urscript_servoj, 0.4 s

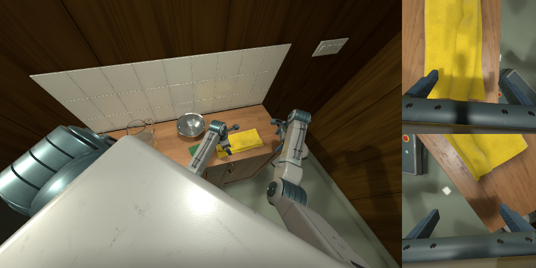R joints 38 -10 60 -8 -98 -100, 695 -136 914, 0 0 -100, 96 27 0, 110. L joints 6 -11 99 6 -90 -47, 541 111 874, 25 -29 -93, -74 -67 1, 110. Torso joints 895. Camera 115 37 1594, 48 29 -83, 52 -85 0
servoj([0.6636, -0.1723, 1.0542, -0.1344, -1.7178, -1.7534]) # right
rq_move(0) # right
servoj([0.1088, -0.1846, 1.7209, 0.1087, -1.5739, -0.8207]) # left
rq_move(0) # left
set_torso([0.895])

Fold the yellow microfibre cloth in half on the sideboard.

servoj([0.6732, -0.2291, 0.9324, -0.1757, -1.6083, -2.0200]) # right
servoj([0.0052, -0.1652, 1.8106, 0.1235, -1.5367, -0.8129]) # left
